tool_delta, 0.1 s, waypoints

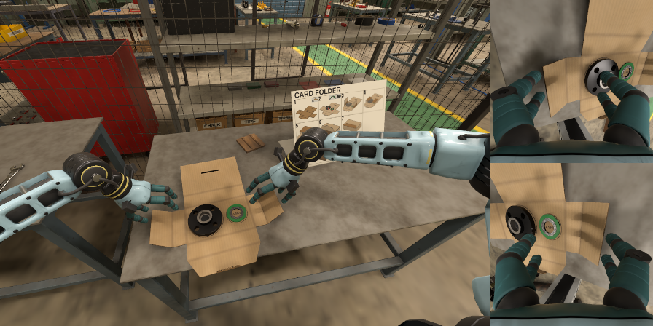R 71 496 364, -39 92 2, 89 38 26, 100, tips 19 -59 131, 19 57 131, -19 57 131, -19 -57 131. L -250 500 320, 32 93 20, 91 -36 21, 83, tips 19 49 130, 19 -50 130, -19 -51 130, -19 51 130. Base. Camera 584, 0 70 71, 100 0 0

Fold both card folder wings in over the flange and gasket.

R482510518514490503512t500493500i500509500m500510500r500491500 L504484523488491496508t500505501i500498501m500497501r500503501 B500500499
